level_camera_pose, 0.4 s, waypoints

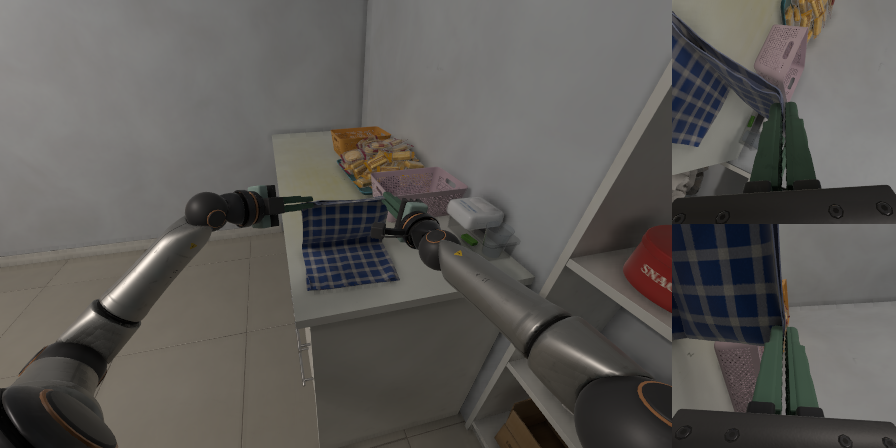R 122 307 584, -22 9 97, 15 -98 12, 3. L -66 304 560, 65 30 70, -9 -89 46, 3. Head 32 33. Camera 1236, 0 54 84, 100 0 0
R530577396478509597515402512003 L484576390565530570491411546003 E500500

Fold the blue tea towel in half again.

R531586394478512597512402514005 L484586388566528570494409541005 E499500
